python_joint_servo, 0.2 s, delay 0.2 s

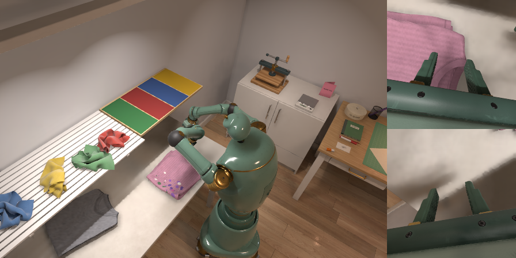R joints 87 35 -74 97 104 -103 -72, 578 -137 854, 19 14 -97, 27 94 19, 47. L joints 134 6 -121 113 103 -73 126, 489 14 893, 41 4 -91, -1 -100 -4, 47. Torso joints 216. Base. Camera -200 1054 2302, 37 -61 -70, -81 -58 8
right.servo_j([1.525, 0.610, -1.291, 1.697, 1.821, -1.803, -1.248])
right.gripper.move(0.047)
left.servo_j([2.332, 0.113, -2.111, 1.979, 1.803, -1.275, 2.198])
left.gripper.move(0.047)
torso.move(0.216)
base.move(0.000, 0.000, 0.000)

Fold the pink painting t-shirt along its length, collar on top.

right.servo_j([1.425, 0.598, -1.187, 1.584, 1.873, -1.680, -1.580])
left.servo_j([2.339, -0.014, -2.141, 1.846, 1.969, -1.322, 2.365])
